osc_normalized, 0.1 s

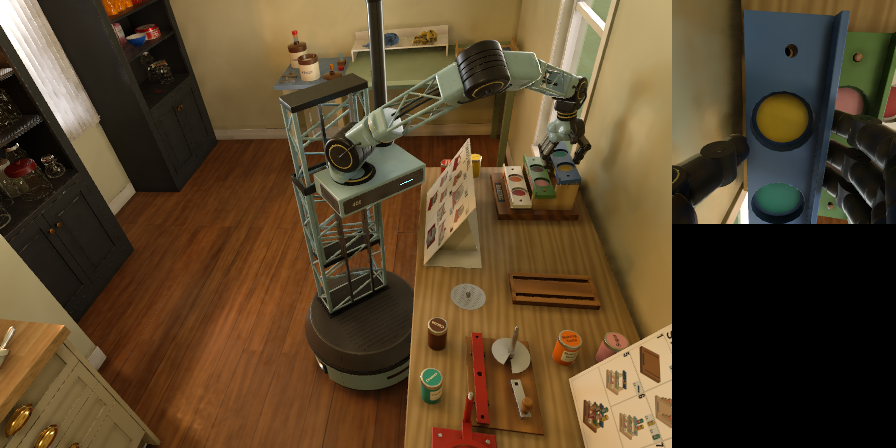R 380 689 184, 7 11 -99, -61 -78 -14, 64, tips 0 -44 175, 30 44 178, 0 44 178, -30 44 178. Base. Camera 1201 -566 1084, -71 29 -64, 47 87 -12

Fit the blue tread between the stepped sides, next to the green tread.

[0.005, 0.006, -0.003, 0.000, 0.000, 0.000, 0.35, 0.000, 0.000, 0.000, 0.000, 0.000, 0.000, 0.000, 0.000, 0.000, 0.000, 0.000, 0.000, 0.000, 0.000, 0.000]
